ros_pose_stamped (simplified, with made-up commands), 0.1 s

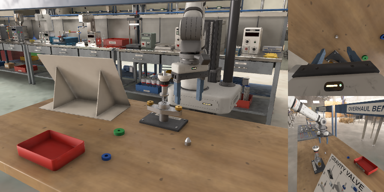R 568 160 166, 0 0 -100, 80 -60 0, 72. Base. Camera 1275 421 420, -81 -50 -31, -52 85 -1
pose: {position: {x: 0.5678, y: 0.1597, z: 0.1660}, orientation: {x: -0.893, y: -0.450, z: 0.000, w: 0.002}}
gripper: {position: 0.0723}
base: {forward: 0.0000, left: 0.0000, turn_left: 0.000}

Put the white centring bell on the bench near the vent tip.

pose: {position: {x: 0.5639, y: 0.1549, z: 0.2111}, orientation: {x: -0.921, y: -0.390, z: -0.001, w: 0.001}}
base: {forward: 0.0002, left: 0.0000, turn_left: 0.000}
